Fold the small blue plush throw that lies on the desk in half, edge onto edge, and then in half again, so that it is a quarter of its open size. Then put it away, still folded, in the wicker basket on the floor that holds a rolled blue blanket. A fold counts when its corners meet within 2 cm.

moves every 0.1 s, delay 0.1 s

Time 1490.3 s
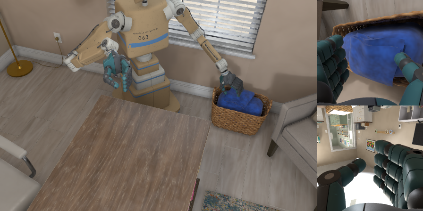C547 R457753517529514405596500529017t500477680i543520684m514520684r486520684l457520684e375791607 L650933687546585475425552541106t500568680i543436684m514436684r486436684l457436684e574844765

L489496507498500496500
L489496507498500495500
L489496508497500495500
L490496508497500495500
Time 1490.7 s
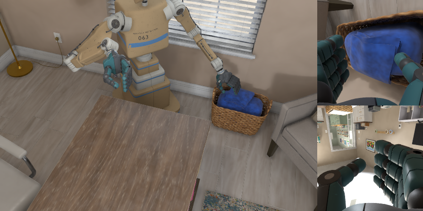C547 R457753517529514405596500529017t500477680i543520684m514520684r486520684l457520684e375791607 L646931690551581472429558539106t500568680i543436684m514436684r486436684l457436684e568845771

L491497509497500495500
L491498509497500495500
L492498510498500495500
L492498510498500495500
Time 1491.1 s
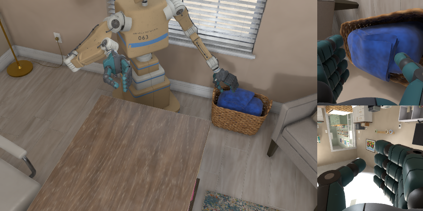C547 R457753517529513405596500529017t500477680i543520684m514520684r486520684l457520684e375791607 L642930694557576469434565537106t500568680i543436684m514436684r486436684l457436684e562845777

L492499511497499496500
L492498510497499496500
hold
L498499502
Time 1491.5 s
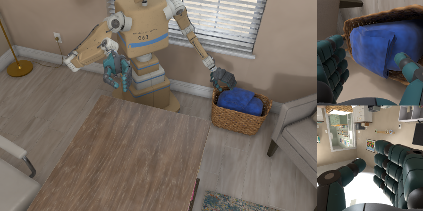C547 R456753517529513405596499529017t500477680i543520684m514520684r486520684l457520684e375791607 L640930698561572467437570534106t500568680i543436684m514436684r486436684l457436684e557844780

hold
hold
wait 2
L505499497501500502500
L509499494502500504500
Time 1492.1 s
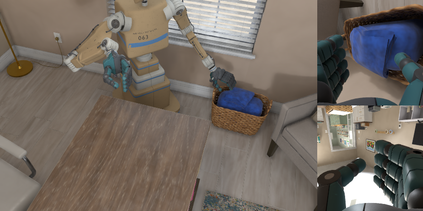C547 R457753517529514405596499530017t500477680i543520684m514520684r486520684l457520684e375791607 L640930698561572467436569534106t500568680i543436684m514436684r486436684l457436684e558845780

L511499492503499505500
L511499492503499506500
L510499492503500506500
L510499493503500505500
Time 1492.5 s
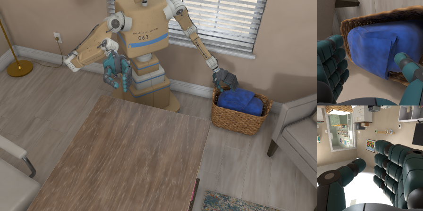C547 R457753517529514405596499530017t500477680i543520684m514520684r486520684l457520684e375791607 L644931694555578471431562536106t500567680i543436684m514436684r486436684l457436684e565844775

L511499493502499505500
L511499494502499505500
L511500495503500505500
L511502496503500505500
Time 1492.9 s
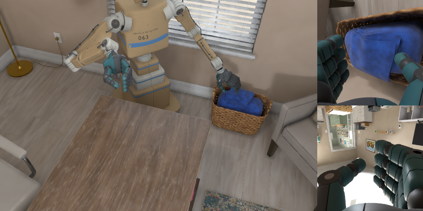C547 R457753517529514405596499530017t500477680i543520684m514520684r486520684l457520684e375791607 L649931691549583475426555538106t500567680i543436684m514436684r486436684l457436684e572844769

L512502497502500504500
L511502497502501504500
L511503497502501504500
L511503498502500504500
